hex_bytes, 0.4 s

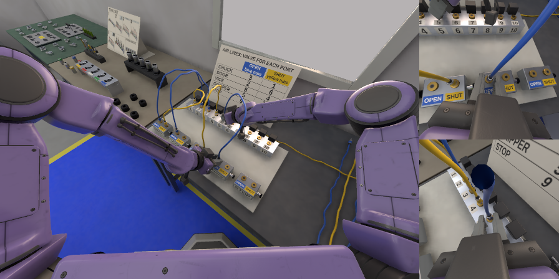R 79 555 552, -33 71 63, 89 0 47, 19. L 28 555 311, 58 71 41, 57 0 -82, 22. Base. Camera 1486, 0 80 60, 100 0 0

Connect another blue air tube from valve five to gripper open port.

7C67FC7987FE7EC802CAE80080A7CD800800800C8F800800800
